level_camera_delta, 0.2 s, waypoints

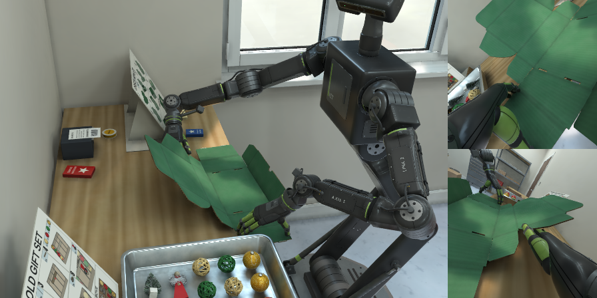R -130 961 1538, 16 94 -30, -5 -30 -95, 28, tips 56 104 75, 27 141 99, 4 153 102, -18 145 97, -40 123 85. L 145 983 1181, -1 100 4, 100 1 -5, 96, tips 14 22 117, 21 -115 119, 6 -122 119, -13 -115 116, -28 -113 96. Base. Camera 1791, 1 51 86, 100 -2 0

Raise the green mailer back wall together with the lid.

R506486500500496500501t500500500i500502497m500500500l500500500 L502516500501500498500t502496501i500500500m500503501r500500500l500500500 B500500500
